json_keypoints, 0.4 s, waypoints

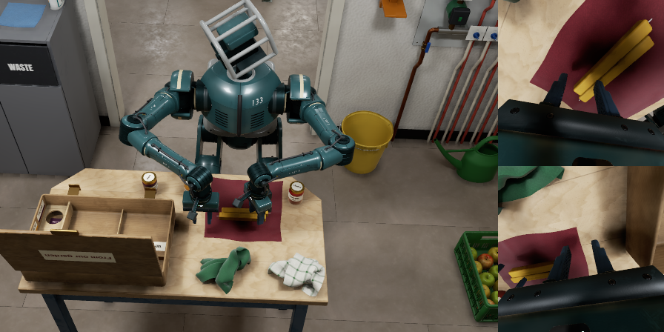R 522 -107 75, 0 0 -100, 0 -100 0, 36. L 477 70 49, 0 0 -100, -88 -47 0, 47. Base. Camera 1601 23 1586, -66 1 -75, -2 100 3
{"right": {"points": [522.0, -107.1, 195.3, 521.8, -78.9, 75.3, 521.7, -135.2, 75.3]}, "left": {"points": [476.6, 70.4, 169.5, 447.3, 54.7, 49.4, 506.2, 85.9, 49.5]}, "base": [0.0, 0.0, 0.000]}

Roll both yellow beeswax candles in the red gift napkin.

{"right": {"points": [524.9, -101.4, 187.4, 524.7, -70.7, 67.4, 524.7, -132.0, 67.4]}, "left": {"points": [493.9, 95.4, 170.6, 471.6, 73.0, 50.6, 516.8, 117.9, 50.7]}, "base": [-0.2, 0.1, 0.000]}
